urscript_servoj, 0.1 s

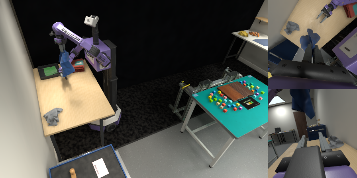R joints 20 42 127 104 -4 -46 -109, 434 8 1012, 14 95 26, 99 -15 1, 44. L joints 145 29 77 77 73 150 -74, 430 136 1386, 0 0 -100, -90 -43 0, 11. Torso joints 810. Base. Camera 761 1651 2219, -47 -60 -65, -83 56 8
servoj([0.3558, 0.7248, 2.2235, 1.8083, -0.0650, -0.8114, -1.8952]) # right
rq_move(136) # right
servoj([2.5229, 0.4990, 1.3371, 1.3461, 1.2685, 2.6187, -1.2890]) # left
rq_move(225) # left
set_torso([0.810])
set_base([0.000, 0.000, 0.0000])

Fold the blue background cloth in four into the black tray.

servoj([0.3360, 0.6747, 2.2353, 1.7764, -0.0436, -0.8412, -1.9249]) # right
servoj([2.5051, 0.5043, 1.3623, 1.3607, 1.2565, 2.6194, -1.1313]) # left
rq_move(240) # left
